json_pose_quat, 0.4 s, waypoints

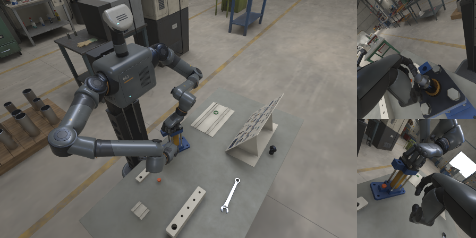R 436 -123 974, -7 27 -96, -22 94 28, 11, tips 17 27 107, 26 66 109, 6 44 75, -13 40 66. L 337 -2 988, 0 -1 -100, 36 93 -1, 6, tips 18 -30 107, 25 -63 108, 6 -44 74, -13 -40 66. Base. Camera 884 -540 1839, -48 53 -70, 78 63 -6
{"right": {"position": [0.436, -0.123, 0.974], "rotation": [0.020, 0.113, -0.984, -0.139], "gripper": 0.011, "thumb": [0.017, 0.027, 0.107], "index": [0.026, 0.066, 0.109], "middle": [0.006, 0.044, 0.075], "ring": [-0.013, 0.040, 0.066]}, "left": {"position": [0.337, -0.002, 0.988], "rotation": [0.001, -0.185, -0.983, 0.005], "gripper": 0.006, "thumb": [0.018, -0.030, 0.107], "index": [0.025, -0.063, 0.108], "middle": [0.006, -0.044, 0.074], "ring": [-0.013, -0.040, 0.066]}, "base": [0.000, 0.000, 0.000]}

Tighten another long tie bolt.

{"right": {"index": [0.026, 0.066, 0.108]}, "left": {"position": [0.338, -0.002, 0.985], "rotation": [0.001, -0.185, -0.983, 0.006], "gripper": 0.009, "thumb": [0.017, -0.029, 0.108], "index": [0.025, -0.065, 0.109], "middle": [0.006, -0.044, 0.075], "ring": [-0.013, -0.040, 0.067]}}
